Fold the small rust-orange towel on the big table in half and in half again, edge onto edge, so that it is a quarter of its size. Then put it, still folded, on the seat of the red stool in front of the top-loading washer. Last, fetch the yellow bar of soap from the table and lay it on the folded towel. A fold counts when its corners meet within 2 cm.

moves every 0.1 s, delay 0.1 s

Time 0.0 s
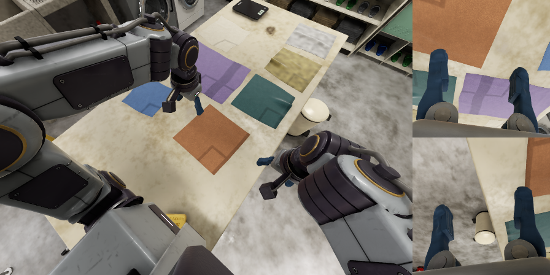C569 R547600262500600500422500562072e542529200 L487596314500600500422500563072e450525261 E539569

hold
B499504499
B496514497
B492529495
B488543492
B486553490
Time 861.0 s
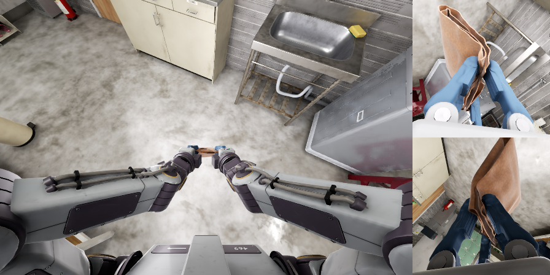C569 R511627286476576560500562421003e550532239 L490627286525576560500438579004e448533242 E500569

B498475471
B497466460
B497458449
B496451441
B495445433
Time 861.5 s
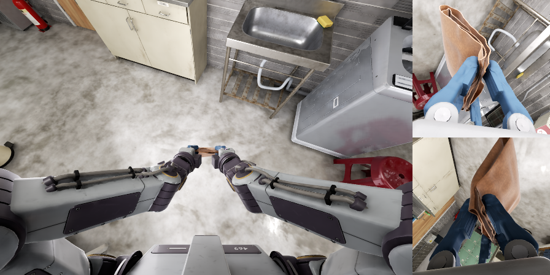C569 R511627286476576560500562421003e550532239 L490627286525576560500438579004e448533242 E500569

B494440427
B493437422
B492434419
B492432417
B492432417
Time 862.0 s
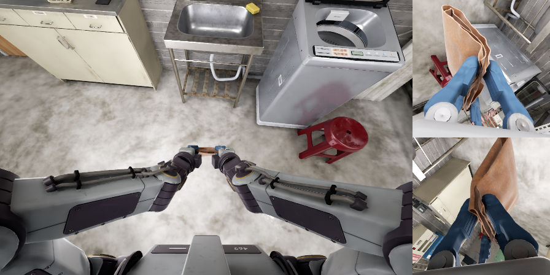C569 R511627286476576560500562421003e550532239 L490627286525576560500439579004e447533242 E500569

B493433418
B493435420
B494438424
B494443430
B495449437
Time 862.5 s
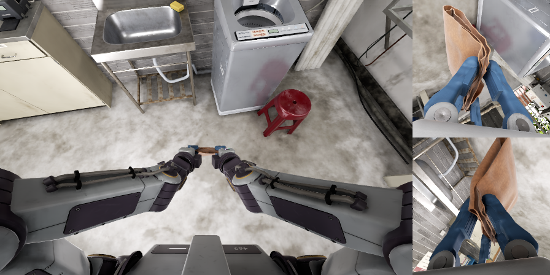C569 R511627286476576560500562421003e550532239 L491627286525576560500439579004e447533242 E500569

B496456446
B497463455
B498471465
B499480475
B500489486
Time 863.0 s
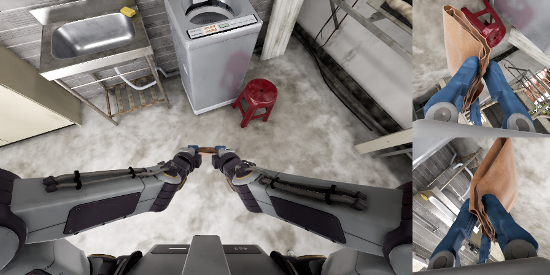C569 R511627286476576560500562421003e549532239 L491627286525576560500439579004e447533242 E500569

hold
hold
hold
hold
hold
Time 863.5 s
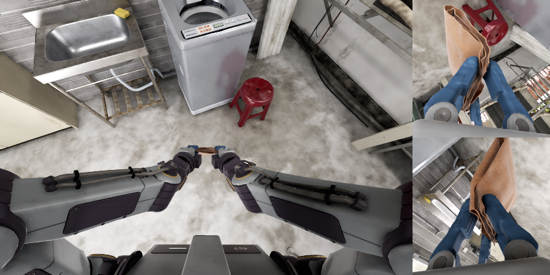C569 R511627286476576560500562421003e550532239 L490627286525576560500438579004e447533242 E500569

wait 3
B501499500
B503496501
B507491502
B510486502
B514480503
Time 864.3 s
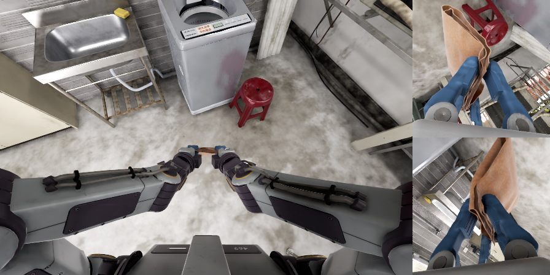C569 R511627286476576560500562421003e550532239 L490627286525576560500438579004e447533242 E500569

B518476504
B522471505
B525467505
B527462506
B530459507
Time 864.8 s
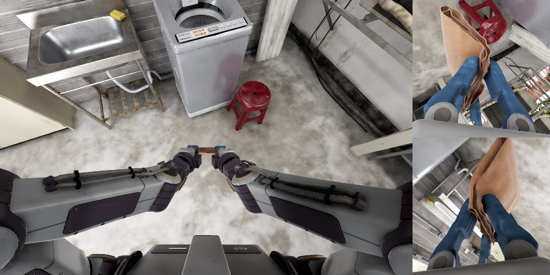C569 R511627286476576560500562421003e552532240 L490627286525576560500438579004e449533243 E500569

B533455507
B536452508
B538449508
B540446509
B542443509
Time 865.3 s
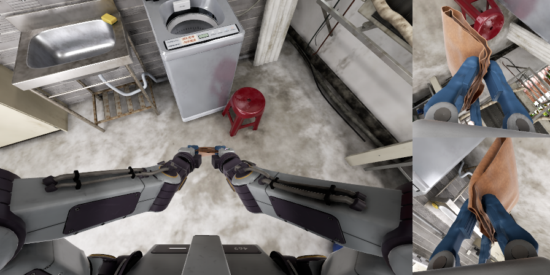C569 R511627286476577560500562421003e552532241 L490627286525576560500439579004e450533244 E500569

B544442510
B545440510
B545439510
B546438510
B546438510
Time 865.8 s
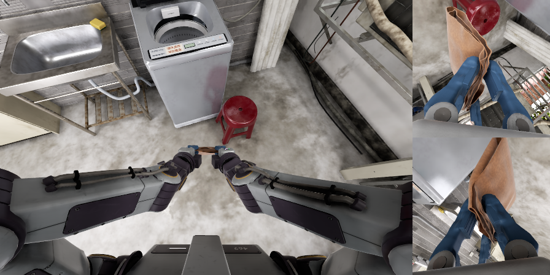C569 R511627286476576560500562421003e553532241 L490627286525576560500438579004e450533244 E500569

B546438510
B546438510
B546439510
B545441510
B543442510
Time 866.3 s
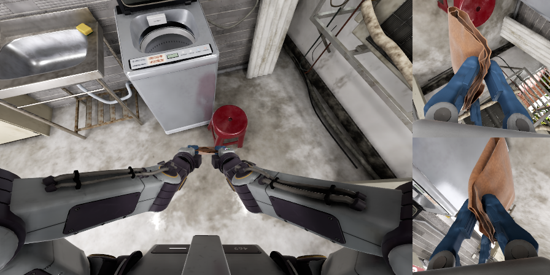C569 R511627286476576560500562421003e552532241 L490627286525576560500438579004e450533244 E500569

B541444509
B539446509
B538449508
B536453508
B533456507
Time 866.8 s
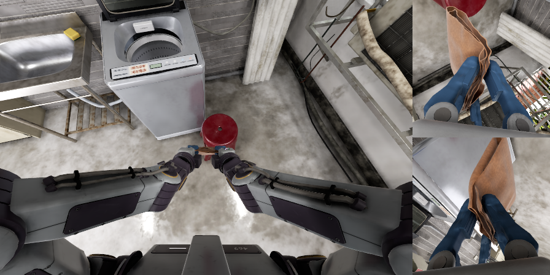C569 R511627286476576560500562421003e552532241 L490627286525576560500438579004e449533243 E500569

B530460507
B527463506
B524468505
B520472504
B517477504
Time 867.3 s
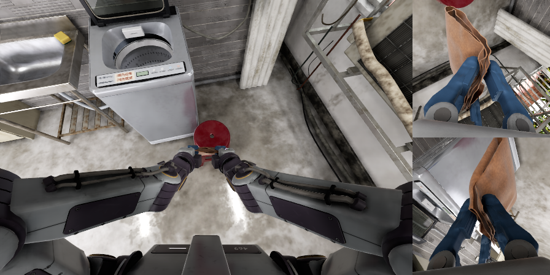C569 R511627286476576560500562421003e551532240 L490627286525576560500438579004e448533243 E500569

B513481503
B508486502
B504491501
hold
hold
